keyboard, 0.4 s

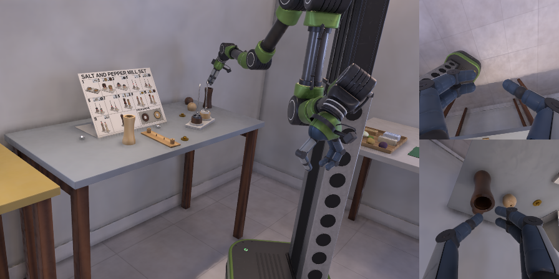R 41 439 2209, -38 92 -3, -2 -4 -100, 20, tips 0 -19 146, 12 18 146, -12 18 146. L 310 372 852, 0 100 0, -87 0 -48, 42, tips 0 30 129, 12 -29 131, -12 -29 131. Base. Camera 605, 3 35 94, 100 -9 0

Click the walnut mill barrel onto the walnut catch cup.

R> f9 w3
